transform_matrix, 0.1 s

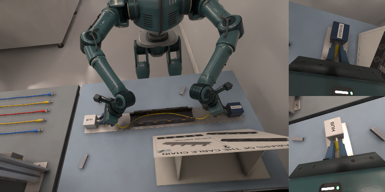R 597 -323 38, 0 -68 -74, -100 0 -1, 13. L 592 240 39, 0 67 -74, 100 0 0, 13. Base. Camera 925 -85 673, -58 -4 -82, 5 100 -8
right matrix: -0.005 -1.000 0.003 0.597 -0.736 0.002 -0.677 -0.323 0.677 -0.005 -0.736 0.038; gripper: 0.013
left matrix: -0.004 1.000 0.000 0.592 0.744 0.003 0.668 0.240 0.668 0.003 -0.744 0.039; gripper: 0.013
base: 0.000 0.000 0.000

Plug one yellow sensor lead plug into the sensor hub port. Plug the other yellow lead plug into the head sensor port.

right matrix: -0.005 -1.000 0.004 0.596 -0.735 0.001 -0.678 -0.321 0.678 -0.007 -0.735 0.040; gripper: 0.000
left matrix: -0.004 1.000 0.002 0.592 0.742 0.002 0.671 0.237 0.671 0.004 -0.742 0.040; gripper: 0.000
